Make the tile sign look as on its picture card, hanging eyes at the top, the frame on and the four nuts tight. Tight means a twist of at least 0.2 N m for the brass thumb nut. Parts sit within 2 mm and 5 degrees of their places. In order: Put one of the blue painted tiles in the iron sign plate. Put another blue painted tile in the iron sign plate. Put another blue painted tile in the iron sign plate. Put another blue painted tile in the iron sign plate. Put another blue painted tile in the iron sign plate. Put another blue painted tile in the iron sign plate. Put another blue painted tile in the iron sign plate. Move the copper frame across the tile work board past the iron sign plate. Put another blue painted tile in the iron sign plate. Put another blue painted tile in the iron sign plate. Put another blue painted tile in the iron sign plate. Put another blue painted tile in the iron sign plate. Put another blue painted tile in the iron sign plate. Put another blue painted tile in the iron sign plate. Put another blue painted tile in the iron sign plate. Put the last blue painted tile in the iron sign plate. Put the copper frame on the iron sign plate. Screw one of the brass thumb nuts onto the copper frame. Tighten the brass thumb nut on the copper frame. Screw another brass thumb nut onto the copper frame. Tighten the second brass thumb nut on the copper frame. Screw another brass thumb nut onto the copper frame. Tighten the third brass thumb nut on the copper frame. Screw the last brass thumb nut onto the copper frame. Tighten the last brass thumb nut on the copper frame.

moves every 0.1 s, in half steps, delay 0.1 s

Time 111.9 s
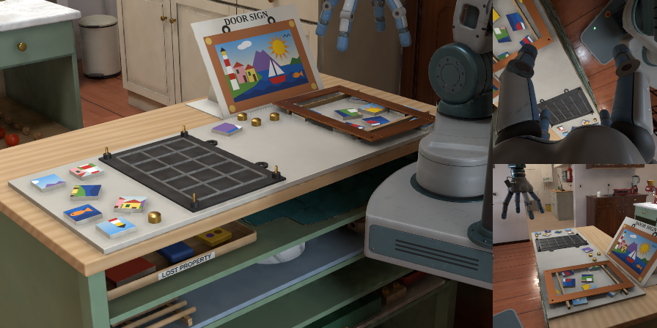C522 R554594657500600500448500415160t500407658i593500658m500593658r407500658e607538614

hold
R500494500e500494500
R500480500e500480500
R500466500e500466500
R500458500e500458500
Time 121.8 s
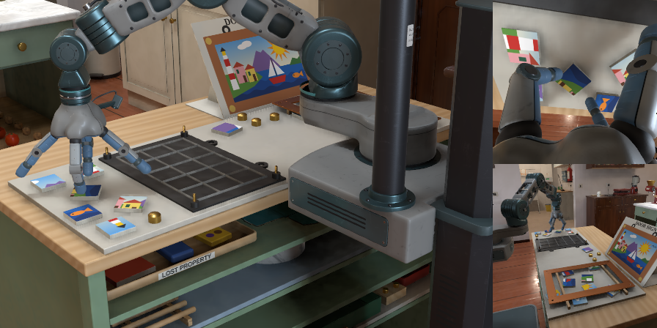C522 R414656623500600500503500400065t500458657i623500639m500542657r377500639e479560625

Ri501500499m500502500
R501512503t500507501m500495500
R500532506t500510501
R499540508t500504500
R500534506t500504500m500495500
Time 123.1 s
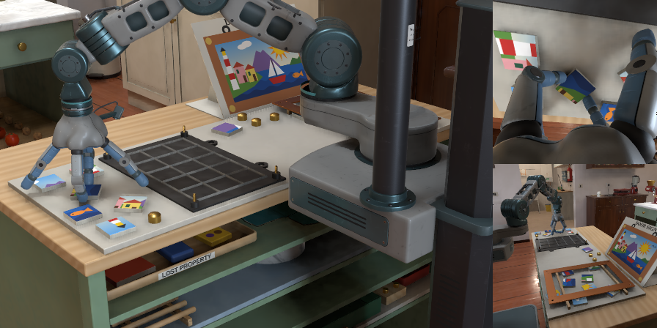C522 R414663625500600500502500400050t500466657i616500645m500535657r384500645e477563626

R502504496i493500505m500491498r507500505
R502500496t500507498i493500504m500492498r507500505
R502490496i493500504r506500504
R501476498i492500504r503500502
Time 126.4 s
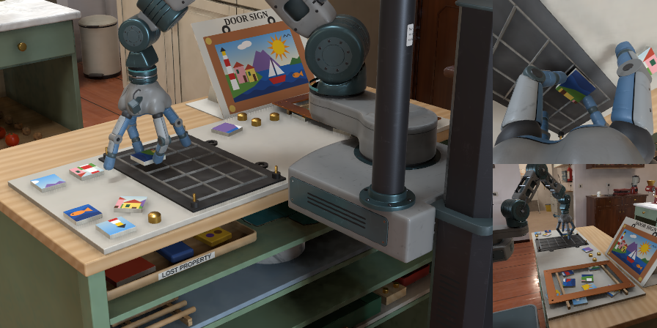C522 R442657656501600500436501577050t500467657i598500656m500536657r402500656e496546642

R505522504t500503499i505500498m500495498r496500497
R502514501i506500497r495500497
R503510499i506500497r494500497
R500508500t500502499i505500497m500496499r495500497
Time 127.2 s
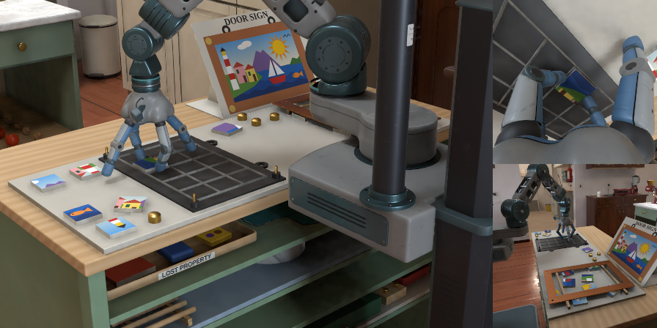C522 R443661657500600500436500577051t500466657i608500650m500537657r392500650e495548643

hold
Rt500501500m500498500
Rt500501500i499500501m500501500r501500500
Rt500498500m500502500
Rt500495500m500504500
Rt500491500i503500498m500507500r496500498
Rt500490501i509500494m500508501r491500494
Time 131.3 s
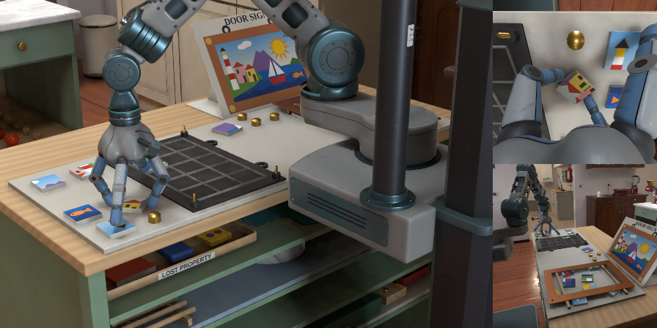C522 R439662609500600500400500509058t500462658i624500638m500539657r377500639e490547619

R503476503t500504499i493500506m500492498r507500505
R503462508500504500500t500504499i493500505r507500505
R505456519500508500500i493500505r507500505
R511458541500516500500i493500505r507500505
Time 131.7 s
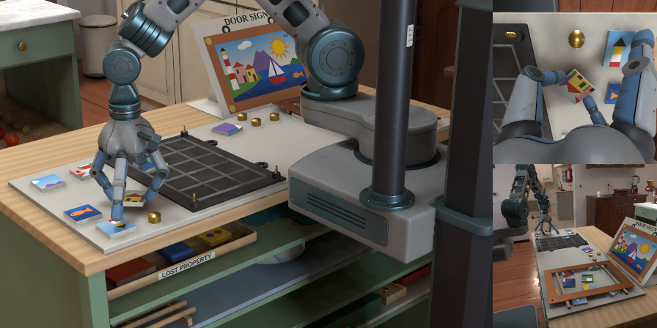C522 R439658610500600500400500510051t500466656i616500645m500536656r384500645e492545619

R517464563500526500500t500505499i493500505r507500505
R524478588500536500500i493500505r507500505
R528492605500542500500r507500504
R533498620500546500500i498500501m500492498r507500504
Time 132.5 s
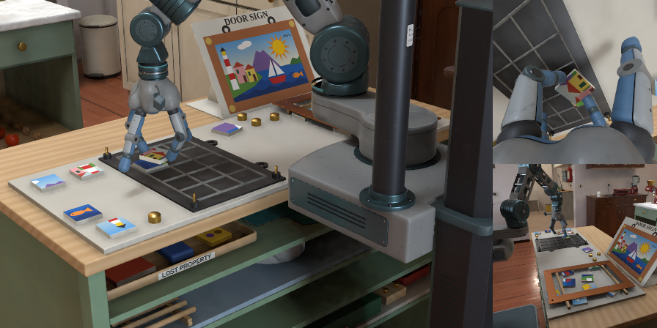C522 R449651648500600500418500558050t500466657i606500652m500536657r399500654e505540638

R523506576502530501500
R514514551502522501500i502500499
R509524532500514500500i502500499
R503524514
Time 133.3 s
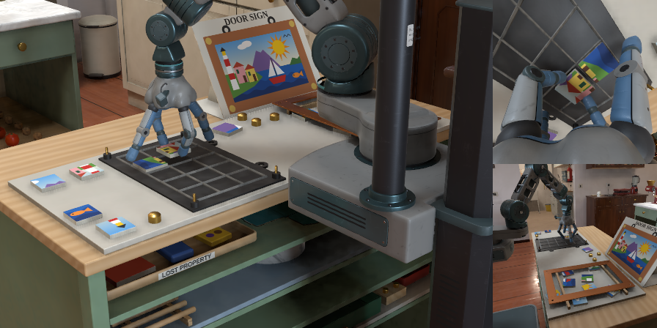C522 R455656666500600500436500577050t500466657i608500651m500536657r403500656e505543648

R498514499
R496526500t500504499i502500499m500494499r498500499
R496524500i503500498m500495499r496500498
R500514500t500503499i504500497r494500497
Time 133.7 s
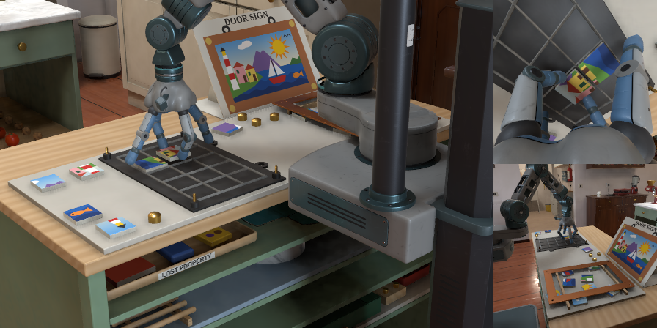C522 R454659666500600500436500577051t500466657i609500650m500536657r403500656e503544648

R500508500i504500497m500495499r493500496
R500506500i504500497r494500496
R500506500t500502500m500496499r494500497
Ri501500499r495500497
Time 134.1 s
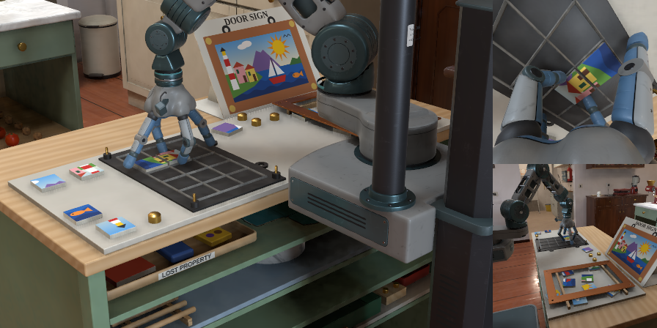C522 R454661666500600500436500577051t500466657i613500647m500536657r396500652e502545649

hold
Rr498500498
Ri498500501r498500499
Rt500501500i499500501m500498500r499500500
Rt500500499i501500500m500501500r501500501
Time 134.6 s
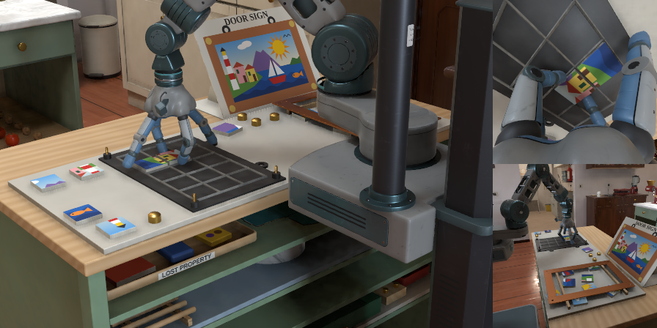C522 R454661666500600500436500577051t500466657i613500647m500536657r390500649e502545649

Rt500498500m500502500
Rt500496500m500505500
Rt500491501i503500498m500508501r496500497
Rt500490501i505500496m500509501r490500493
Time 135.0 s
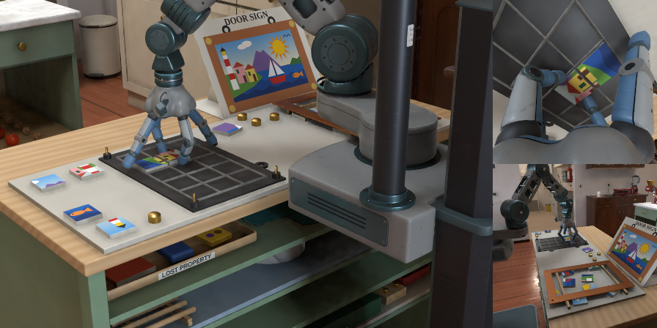C522 R454661666500600500436500577053t500465657i614500646m500537657r391500650e502545649

Rt500489501i505500496m500510501r488500491
Rt500490501i505500495m500509501r490500492
Ri505500495m500508501r494500494
Rt500494501i505500496r496500496
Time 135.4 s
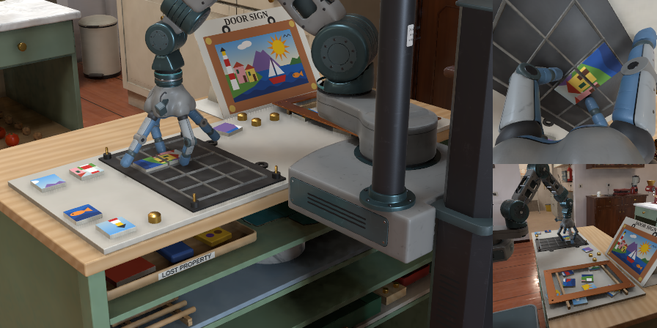C522 R454661666500600500436500577068t500457657i619500643m500544657r380500642e502545649

R501498498t500499500m500499500
R501486498t500506499i498500502m500490498r501500501
R498472495500496500500t500513497i494500505m500481495r507500506
R493458486500490500500t500517495i493500506m500475492
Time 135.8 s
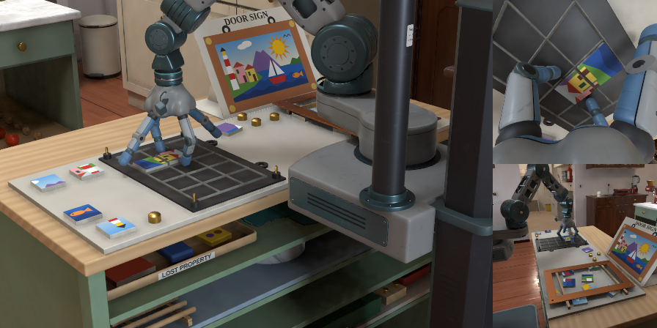C522 R454660666500600500436500577069t500455657i623500639m500544657r377500639e503545648

R484458470500480500500t500496502i503500497m500506502r497500498
R473466450500468500500t500491503
R461478428500452500500
R450490406500438500500
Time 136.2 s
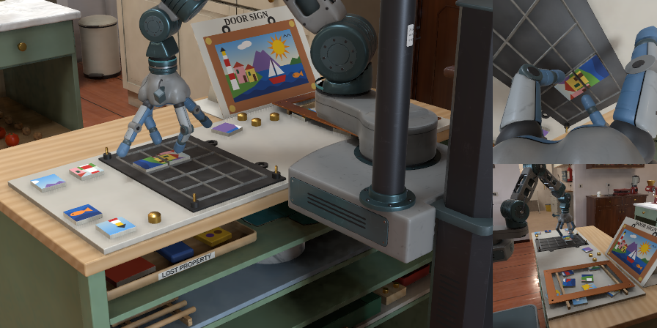C522 R451652660500600500426500567056t500460657i622500640m500536656r378500640e505542644

R441496391500428500500
R437500381501422498500
R435500376500420500500
R435500374500420500500
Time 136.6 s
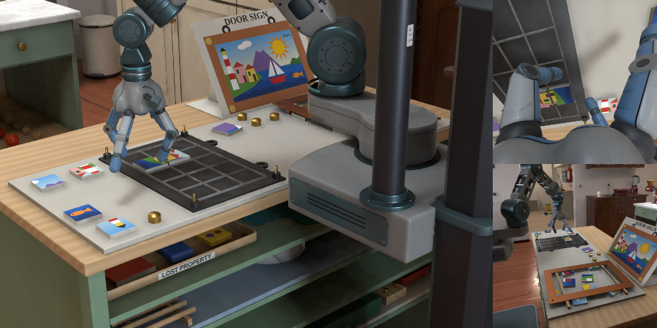C522 R439651639500600500403500523067t500457657i624500638m500543657r376500638e497543633

R437500379500420500500
R440500384500424500500
R447506398499434502500
R456514417499446502500e466536458
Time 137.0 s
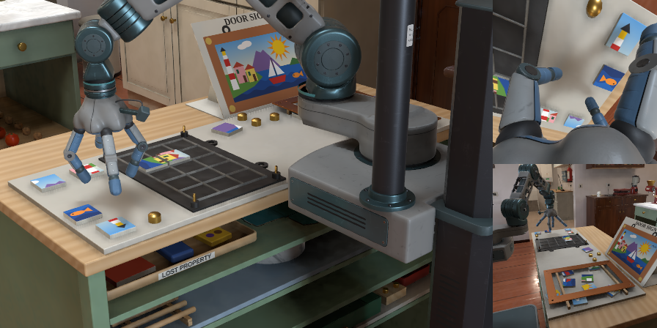C522 R426651613501600500406501466067t500457657i624500638m500543657r376500638e487548620

R469522439499460502500e472534469
R479526461500474500500
R487522479499486502500
hold
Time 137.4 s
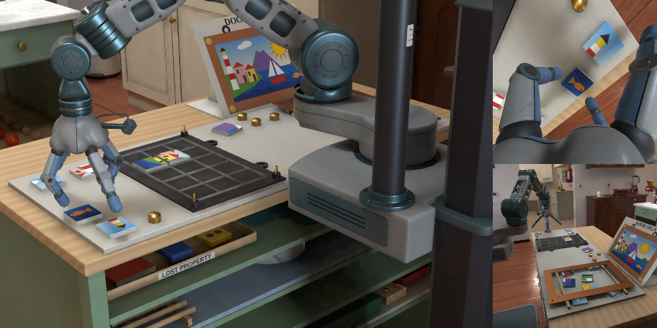C522 R418655599501600500421501438067t500457657i624500638m500543657r376500638e480555612

hold
R502498501
R501500498500500500500
R500502500t500505500m500495500
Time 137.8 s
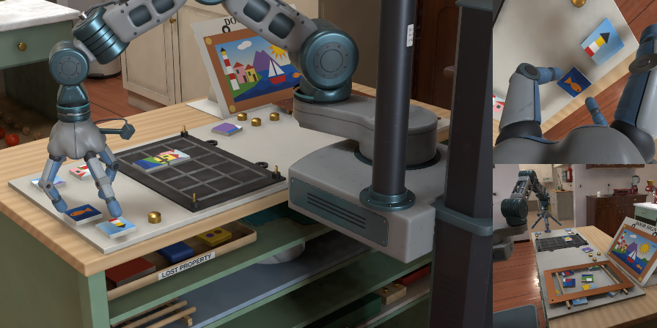C522 R418656598500600500423500437067t500457657i624500638m500543657r376500638e479556612

R500506506500502500500
R498514510t500505500m500495500
R499524508500502500500t500505500m500495500
R498530504t500505500m500495500
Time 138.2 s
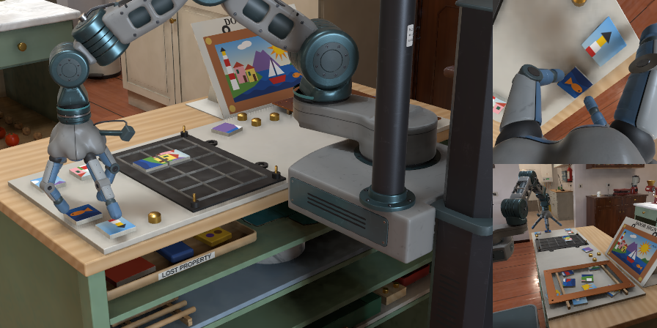C522 R418658599500600500422500437058t500462657i624500638m500539657r376500638e479556612

R500530500t500502499i499500501m500496499
R501524498t500505499i496500503m500492498r502500502
R504520502t500504499i495500504r504500504
Rt500504499i495500505r505500504
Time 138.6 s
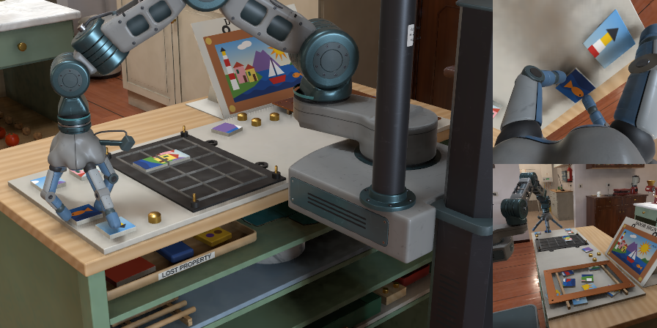C522 R417662599499600500422499437048t500466657i623500639m500533656r376500639e477558612

Rr504500504
Ri495500504r503500503
Rr505500504
R506514502r502500502
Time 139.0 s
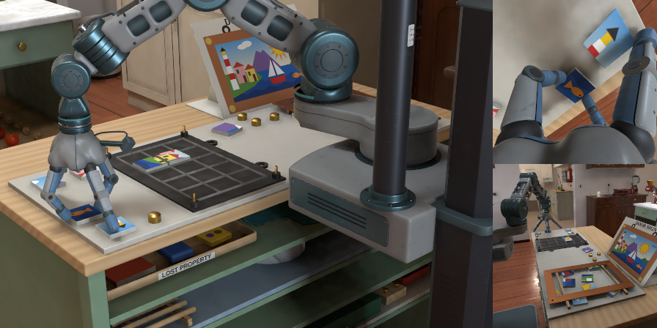C522 R417662599498600499422498437048t500466657i618500644m500533656r381500643e477558612

R506510502i495500503
R506508502i495500504r501500501
R504506502i495500504
R504500502i496500503
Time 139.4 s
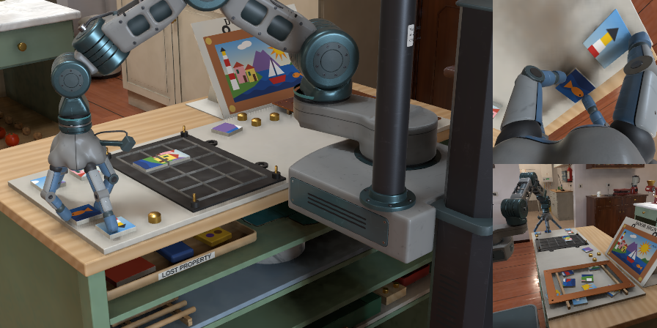C522 R417662599499600499422499437048t500466657i612500647m500533656r384500645e478558612

R504490502i498500501
R509476504501504498500
R515460506501512498500t500503500i499500501m500494499
R530454512501524498500t500498502i514500490m500504502r494500495
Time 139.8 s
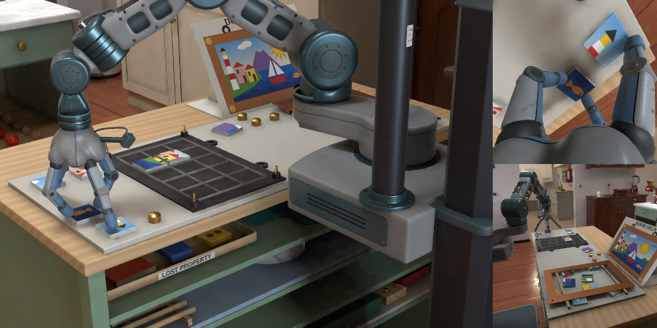C522 R418660599500600500421500438042t500469656i609500650m500530656r385500646e479557612

R548458520500540500500m500505502
R571470532500558500500t500497501i513500489
R594486541500576500500r495500495
R609498545499588497500
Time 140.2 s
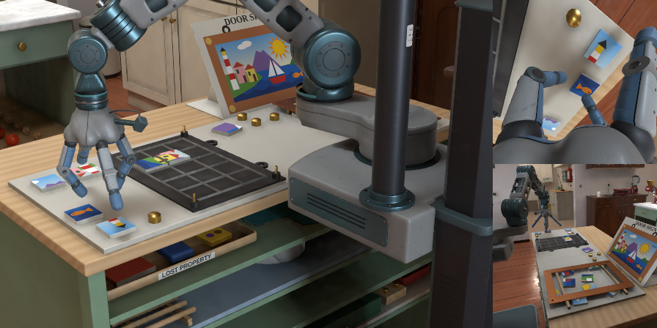C522 R427651604499600500407499462046t500467658i621500641m500532657r380500642e488548616

R619502547499596497500
R620500550499596497500
R616500550499594497500
R601502544499584497500
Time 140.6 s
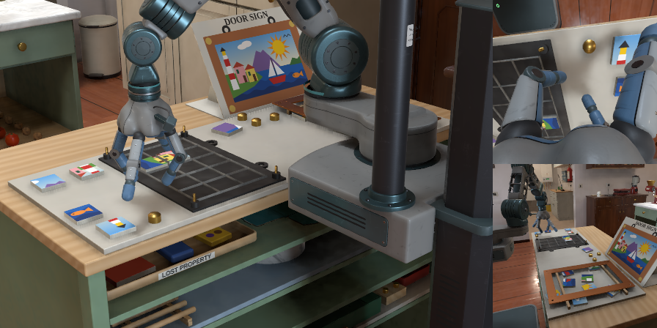C522 R451651613499600500404499528047t500466658i624500638m500533658r377500639e504538623

R582504536501568498500
R559510524501550498500
R539520516501532498500
R521526507498516499500
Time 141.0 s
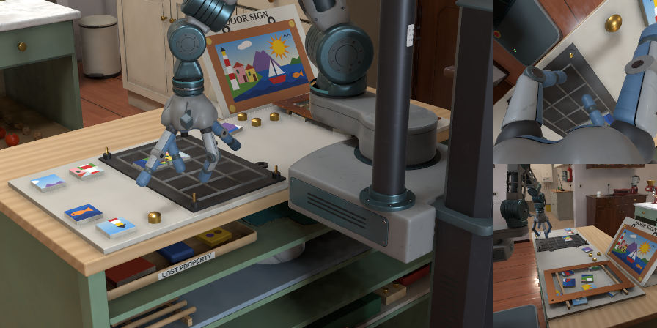C522 R469652621499600500430499572047t500466658i624500638m500533658r376500639e517533628

R508522501500506500500
R502512501
hold
hold
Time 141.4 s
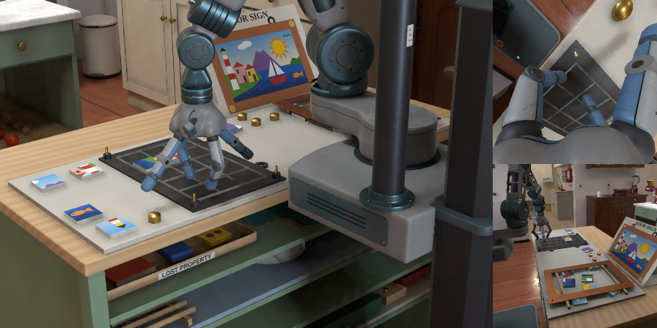C522 R472656622500600500436500577047t500466658i624500638m500533658r376500638e515534628

R500500500
hold
R500498500t500495500m500506500
R500488500t500488500m500512500
R500476500
R497464497500492500500
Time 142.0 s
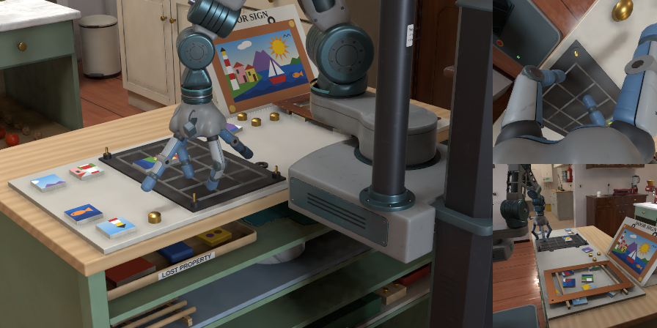C522 R472656622500600500436500577057t500462658i624500638m500538658r376500638e516533628

R488456493500484500500
R472454489500468500500
R459458485500452500500
R444478479501432498500
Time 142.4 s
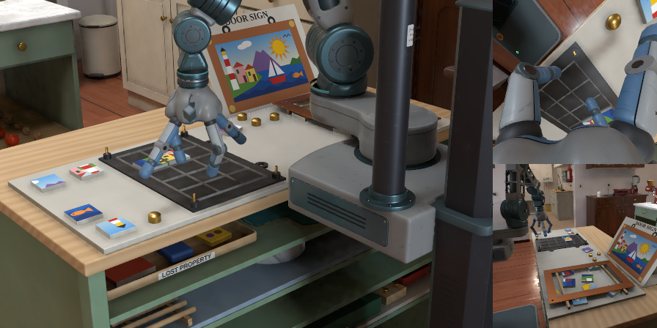C522 R469647621499600500427499568071t500455658i624500638m500545658r376500638e521532628

R433494473501418498500
R424488469500410500500
R423474466500404500500
R425486467500406500500
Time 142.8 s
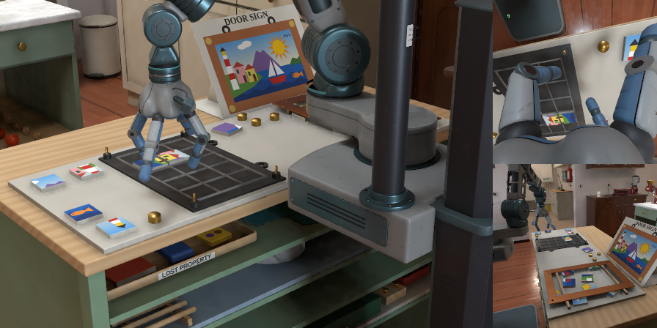C522 R456643615500600500402500519071t500455658i624500638m500545658r376500638e512534625

R429508468500412500500
R439506475499424502500
R454492481499440502500
R469486487501460503500
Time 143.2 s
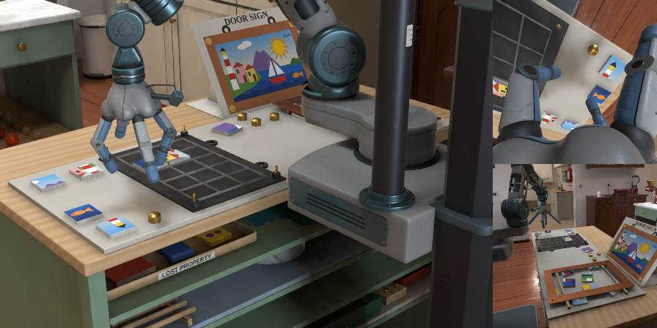C522 R441642609501600500410501457071t500455658i624500638m500545658r376500638e501539621

R480490492502476501500
R491496496500490500500
R498498499
R500500500499500502500
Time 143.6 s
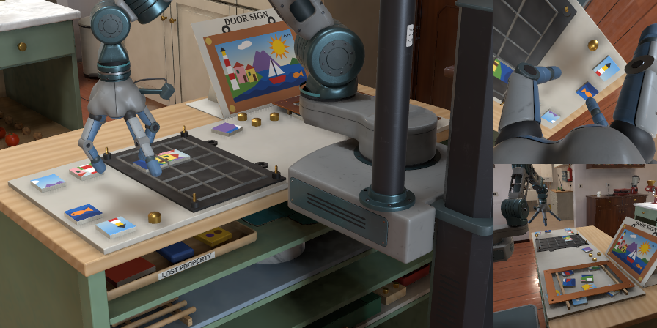C522 R436640607501600500421501439071t500455658i624500638m500545658r376500638e498540619

hold
hold
R493508497t500503499m500496499
R481520494t500506499i498500502m500491498r502500502
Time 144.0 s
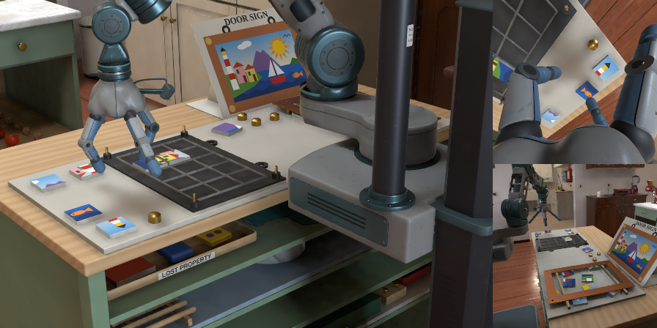C522 R436640607500600500421500439071t500455658i624500638m500545658r376500638e498540619

R459538483t500502500i499500500m500497500r500500499
R443550476500498500500m500502501
R435552473i501500499m500504501e435552475
R436546476t500499500e442554478
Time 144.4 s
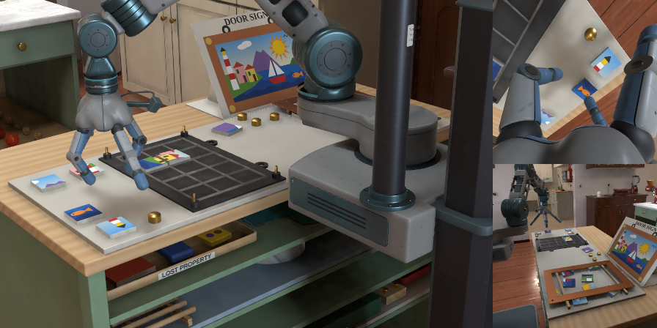C522 R428647604501600500421500438064t500458657i623500639m500541657r377500639e490546616

R451538482
R469530487
R485516494
hold
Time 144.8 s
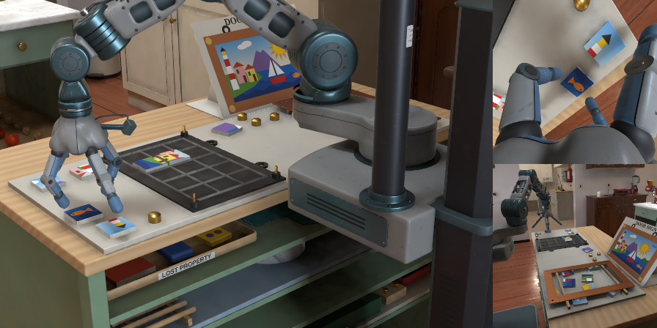C522 R418655600501600500422501438067t500457657i624500638m500543657r376500638e480555612

hold
R502500501
hold
R500512500t500505500m500495500
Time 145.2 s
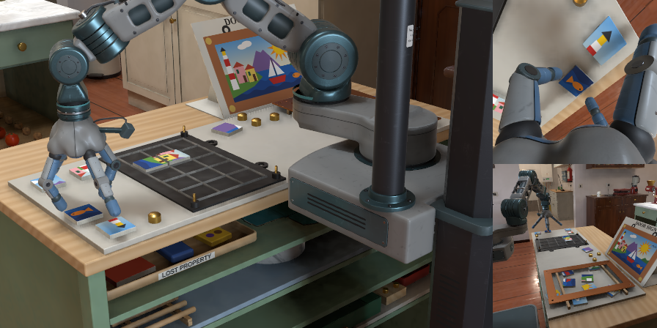C522 R418656600500600500422500438067t500457657i624500638m500543657r376500638e479555612

R499532502500498500500
R499540502m500495500
R501534503t500505500m500495500
R502520501m500495500
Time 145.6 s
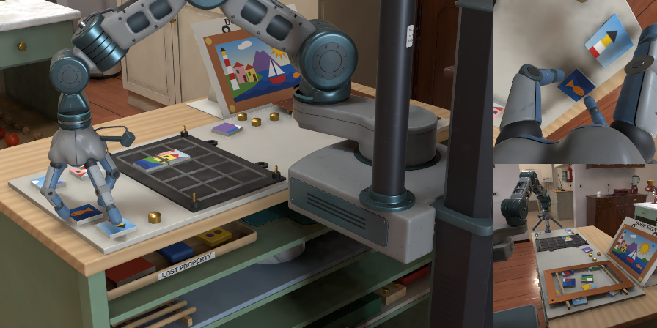C522 R417661600500600500422500437058t500461657i624500638m500539657r376500638e478558612

R502512501t500500501m500498499
Rt500503499i499500501m500491497r501500501
Rt500507498i496500504m500485495r505500504
Rt500509497i493500506m500482494r507500506
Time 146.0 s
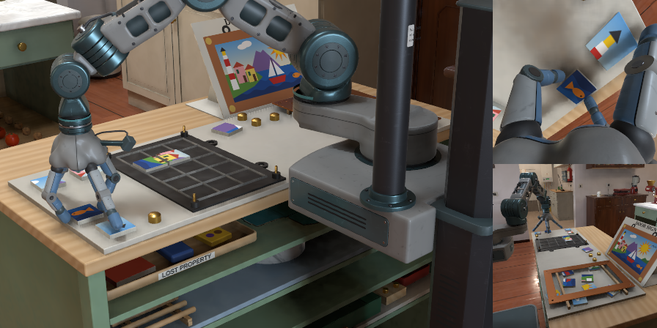C522 R418663600500600500422501437057t500463657i624500638m500539658r376500638e477559612

Ri493500506m500483495r507500506
R502508501t500506499i493500506m500486496r507500505
R503502503t500501500i493500505m500491498r507500505
R503500503i493500505r507500505
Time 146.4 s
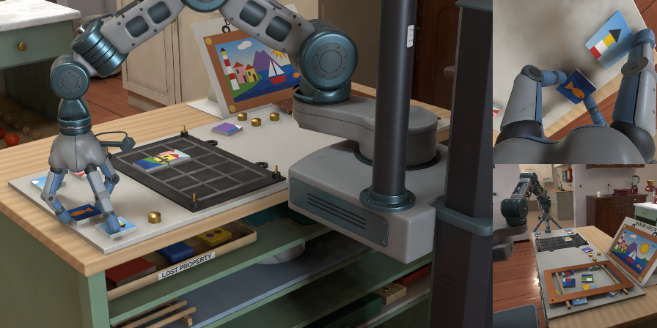C522 R417663600500600500422500437052t500467656i616500645m500538657r384500645e477559612

R504498502t500501500r507500505
R504488502i493500504r507500505
R506474502500502500500i494500504r507500504
R510460506500508500500t500504499i494500504m500491497r504500502
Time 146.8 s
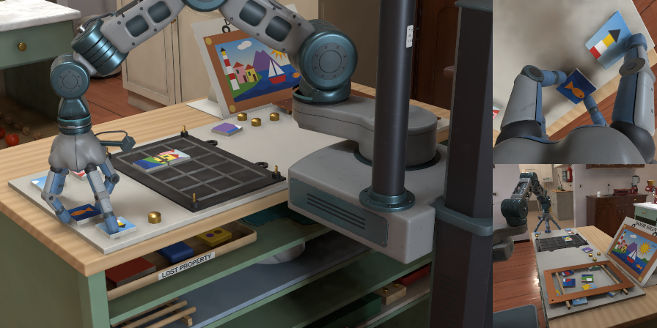C522 R417662600500600500422500437051t500466656i610500650m500537657r392500651e477558612

R520456510500516500500i495500503m500493498
R536458517500532500500i498500501r503500502
R559464524500550500500r504500502
R583476534500568500500t500505499i499500500
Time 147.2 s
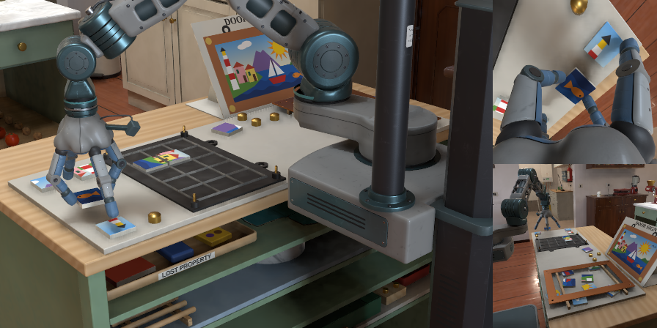C522 R422654602500600500415500448051t500465656i603500654m500535657r397500653e483552614

R602490542501582498500
R615498546499592497500i497500501r502500501
R621500548498598499500t500506498i496500502r502500501
R619500547498596499500
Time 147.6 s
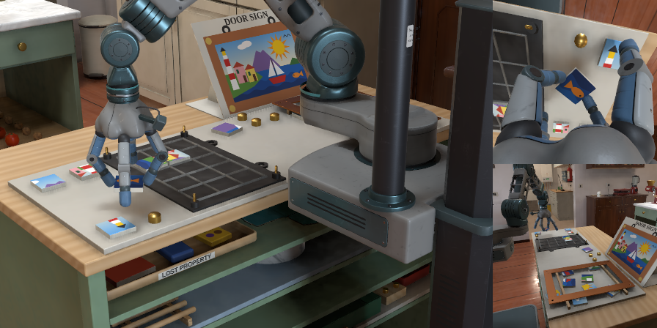C522 R442651610499600500400499502050t500465657i602500654m500535657r400500655e498541620

R610500543499590497500i496500502m500492498
R591502537499576497500
R572506530501560498500
R550516521501540498500
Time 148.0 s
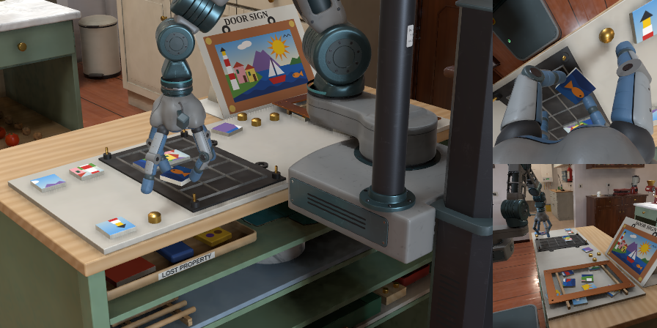C522 R464651619499600500421499562050t500466656i598500656m500536657r402500656e514534626

R530524512499524497500
R513524505
R504516502501504498500
R500508500
